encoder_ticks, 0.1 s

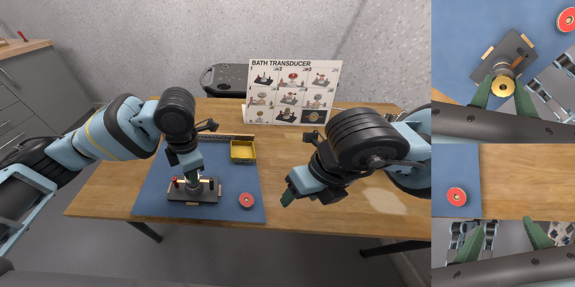R joints 123 52 -86 133 -87 93 -113, 381 -195 121, 0 0 -100, 26 -97 0, 67. L joints 105 26 -67 114 82 -109 23, 440 88 115, -1 -1 -100, -87 -50 2, 37. Torso joints 325. Base. Camera 220 5 476, 69 4 -72, 6 -100 0
3447,2636,1071,3565,1062,3106,759,67,3239,2347,1289,3344,2977,803,2311,37,325,0,0,2048

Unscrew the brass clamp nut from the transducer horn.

3447,2636,1071,3565,1062,3106,759,67,3240,2347,1290,3344,2979,802,2311,56,325,0,0,2048
